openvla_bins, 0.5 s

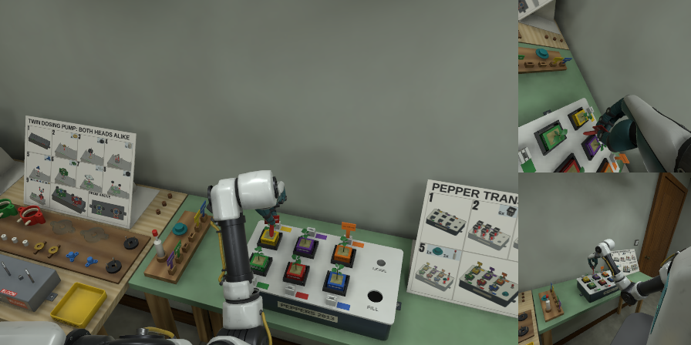R 29 111 1086, 28 72 64, -11 -64 76, 0, tips 14 40 124, 24 52 125, 6 53 125, -10 43 56, -22 42 51. Base. Camera 997, -6 -78 -63

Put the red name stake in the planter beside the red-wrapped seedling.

126 129 122 129 128 128 0 128 128 128 128 128 128 128 128 128 128 128 128 128 128 128 95 139 127
